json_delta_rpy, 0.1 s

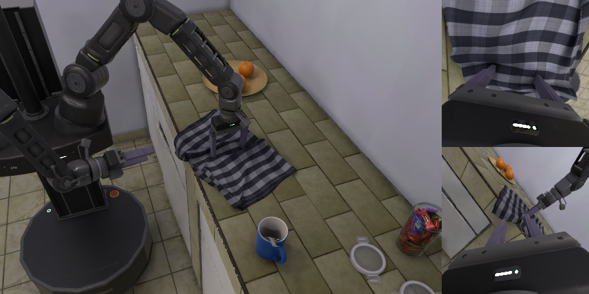R 270 322 71, -30 92 -24, 41 35 84, 46. L 279 601 14, 1 0 -100, 5 -100 0, 100. Camera 1091 252 879, -67 26 -70, 35 94 2

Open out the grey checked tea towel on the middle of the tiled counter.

{}
